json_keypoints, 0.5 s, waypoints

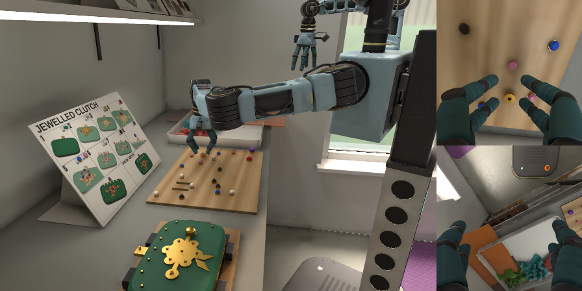R 365 -249 327, 0 0 -100, 0 100 0, 112, tips 19 -66 131, 19 66 131, -19 66 131, -19 -66 131. L 523 228 61, 1 -3 -100, 81 59 -1, 29, tips 19 23 131, 19 -22 131, -19 -22 131, -19 22 131. Base. Camera -167 1001 476, 58 -73 -36, -78 -62 0
{"right": {"points": [365.3, -248.7, 446.8, 365.2, -314.4, 326.8, 365.2, -182.7, 326.9], "thumb": [18.6, -65.8, 131.2], "index": [18.6, 65.7, 131.2], "middle": [-18.6, 65.7, 131.2], "ring": [-18.6, -65.7, 131.2]}, "left": {"points": [522.5, 231.4, 180.6, 543.2, 242.2, 60.4, 503.6, 213.6, 60.9], "thumb": [18.6, 22.8, 131.0], "index": [18.6, -22.2, 131.0], "middle": [-18.6, -22.3, 131.1], "ring": [-18.6, 22.2, 131.1]}, "base": [0.0, 0.0, 0.000]}

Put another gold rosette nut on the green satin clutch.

{"right": {"points": [365.3, -248.9, 446.8, 365.0, -314.5, 326.7, 365.0, -182.8, 327.0]}, "left": {"points": [532.7, 217.7, 163.7, 555.2, 227.6, 43.7, 514.1, 200.5, 43.8], "thumb": [18.6, 23.0, 131.0], "index": [18.6, -22.6, 131.1], "middle": [-18.6, -22.6, 131.2], "ring": [-18.6, 22.6, 131.2]}, "base": [-0.1, 0.1, 0.000]}
